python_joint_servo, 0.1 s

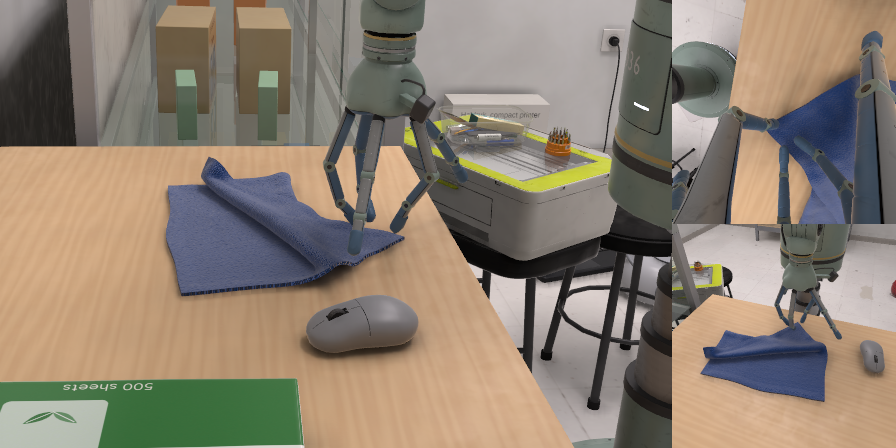R joints -1 22 -8 24 20 6 35, 467 63 29, 0 0 -100, 79 -61 0, 32, tips 0 -22 191, 138 -45 165, 13 18 191, -13 18 192, -138 -45 165. Torso joints 230. Camera 664 1132 470, -12 -92 -38, -99 12 4
arm.servo_j([-0.026, 0.385, -0.140, 0.417, 0.355, 0.106, 0.606])
arm.gripper.move(0.032)
arm.move_thumb(0.000, -0.022, 0.191)
arm.move_index(0.138, -0.045, 0.165)
arm.move_middle(0.013, 0.018, 0.191)
arm.move_ring(-0.013, 0.018, 0.192)
arm.move_little(-0.138, -0.045, 0.165)
torso.move(0.230)

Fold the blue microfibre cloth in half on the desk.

arm.servo_j([-0.022, 0.389, -0.146, 0.413, 0.357, 0.108, 0.617])
arm.gripper.move(0.025)
arm.move_thumb(0.000, -0.020, 0.191)
arm.move_index(0.137, -0.045, 0.166)
arm.move_middle(0.011, 0.016, 0.191)
arm.move_ring(-0.011, 0.015, 0.191)
